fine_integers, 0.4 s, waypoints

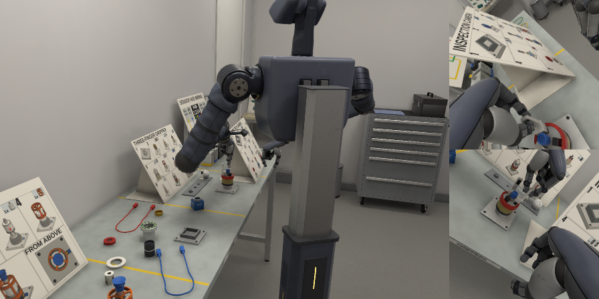R 432 -66 125, 1 0 -100, 53 85 0, 16, tips 15 25 124, 15 69 126, 7 43 74, -10 40 66, -21 39 60. L 483 122 137, 3 -2 -100, -88 48 -3, 0, tips 15 -38 124, 16 -54 125, 7 -45 63, -10 -42 56, -22 -42 51. Base. Camera -1066 547 632, 93 -24 -26, -24 -97 2
43158,-6640,12500,8600,30147,52,1614,1475,2488,12435,1528,6857,12573,664,4348,7400,-977,4030,6612,-2149,3923,5972,48344,12247,13655,-15998,26872,-417,0,1507,-3751,12421,1635,-5436,12526,660,-4491,6319,-1011,-4244,5607,-2194,-4197,5055,0,0,0

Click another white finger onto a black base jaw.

43186,-6566,12417,8591,30161,110,1537,1500,2547,12464,1506,6804,12521,661,4357,7419,-981,4009,6603,-2096,3920,5906,48344,12247,12855,-16031,26933,-234,41,1607,-4892,11986,1821,-4336,12102,659,-4486,6300,-1061,-4194,5666,-2141,-4157,5081,-1,11,2
